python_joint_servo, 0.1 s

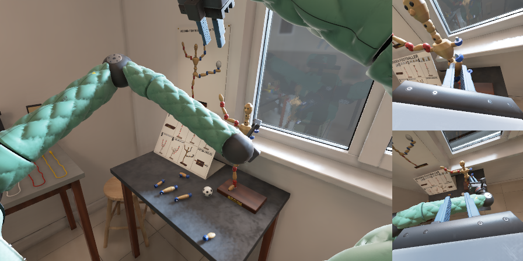R joints 128 37 -71 106 -82 97 -110, 624 -74 647, 61 19 -77, 12 -98 -15, 32. L joints 121 10 -114 104 51 -93 79, 832 -94 299, 88 33 -34, 10 -83 -55, 14. Torso joints 470. Camera 216 -413 630, 66 63 -39, 70 -72 2
right.servo_j([2.226, 0.649, -1.241, 1.850, -1.437, 1.697, -1.915])
right.gripper.move(0.032)
left.servo_j([2.119, 0.168, -1.986, 1.807, 0.885, -1.628, 1.388])
left.gripper.move(0.014)
torso.move(0.470)

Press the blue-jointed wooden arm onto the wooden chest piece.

right.servo_j([2.225, 0.650, -1.242, 1.851, -1.437, 1.696, -1.915])
left.servo_j([2.146, 0.175, -2.007, 1.820, 0.781, -1.575, 1.277])
left.gripper.move(0.000)
